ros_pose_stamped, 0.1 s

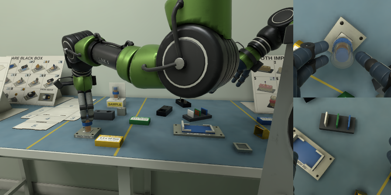R 405 5 165, 50 30 -81, 63 -77 10, 126, tips 0 -75 146, 12 74 147, -12 74 147. L 302 491 74, -1 -1 -100, 86 50 -2, 38, tips 0 28 145, 12 -27 147, -12 -27 147. Camera -231 228 279, 96 10 -25, 10 -100 0
right_pose: {position: {x: 0.4052, y: 0.0045, z: 0.1645}, orientation: {x: -0.892, y: -0.334, z: -0.300, w: 0.058}}
right_gripper: {position: 0.1261}
right_thumb: {thumb_x: 0.0000, thumb_y: -0.0748, thumb_z: 0.1456}
right_index: {index_x: 0.0115, index_y: 0.0736, index_z: 0.1467}
right_middle: {middle_x: -0.0115, middle_y: 0.0736, middle_z: 0.1467}
left_pose: {position: {x: 0.3017, y: 0.4914, z: 0.0736}, orientation: {x: -0.499, y: -0.866, z: 0.008, w: 0.002}}
left_gripper: {position: 0.0380}
left_thumb: {thumb_x: 0.0000, thumb_y: 0.0280, thumb_z: 0.1454}
left_index: {index_x: 0.0115, index_y: -0.0273, index_z: 0.1467}
left_middle: {middle_x: -0.0115, middle_y: -0.0269, middle_z: 0.1465}

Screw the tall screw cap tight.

right_pose: {position: {x: 0.4052, y: 0.0047, z: 0.1645}, orientation: {x: -0.892, y: -0.334, z: -0.300, w: 0.057}}
left_pose: {position: {x: 0.3033, y: 0.4919, z: 0.0736}, orientation: {x: -0.412, y: -0.911, z: -0.001, w: 0.001}}
left_gripper: {position: 0.0280}
left_thumb: {thumb_x: 0.0000, thumb_y: 0.0236, thumb_z: 0.1454}
left_index: {index_x: 0.0115, index_y: -0.0228, index_z: 0.1467}
left_middle: {middle_x: -0.0115, middle_y: -0.0224, middle_z: 0.1465}
